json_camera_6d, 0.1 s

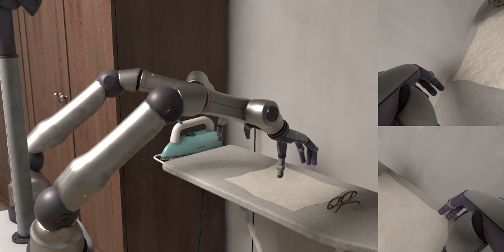R 322 124 1465, 15 92 35, 80 -32 50, 98, tips 17 -5 137, 28 109 138, 6 109 138, -17 110 134. L 166 36 1748, 9 87 48, -99 13 -4, 85, tips 16 0 137, 27 -102 138, 6 -102 138, -16 -102 134. Camera 1488, -1 -97 -26
{"right": {"position": [0.322, 0.124, 1.465], "rotation": [-0.578, -0.207, 0.789, 0.802, -0.321, 0.504], "gripper": 0.098, "thumb": [0.017, -0.005, 0.137], "index": [0.028, 0.109, 0.138], "middle": [0.006, 0.109, 0.138], "ring": [-0.017, 0.110, 0.134]}, "left": {"position": [0.166, 0.036, 1.748], "rotation": [0.101, 0.470, -0.877, -0.991, 0.130, -0.045], "gripper": 0.085, "thumb": [0.016, 0.000, 0.137], "index": [0.027, -0.102, 0.138], "middle": [0.006, -0.102, 0.138], "ring": [-0.016, -0.102, 0.134]}}

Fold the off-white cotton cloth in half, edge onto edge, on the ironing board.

{"right": {"position": [0.343, 0.134, 1.467], "rotation": [-0.585, -0.202, 0.785, 0.794, -0.338, 0.505], "gripper": 0.093, "thumb": [0.017, -0.001, 0.138], "index": [0.028, 0.106, 0.139], "middle": [0.005, 0.106, 0.138], "ring": [-0.017, 0.109, 0.134]}, "left": {"position": [0.186, 0.055, 1.732], "rotation": [0.239, 0.393, -0.888, -0.962, 0.219, -0.163], "gripper": 0.088, "thumb": [0.016, 0.001, 0.137], "index": [0.027, -0.104, 0.138], "middle": [0.005, -0.104, 0.138], "ring": [-0.016, -0.105, 0.134]}}
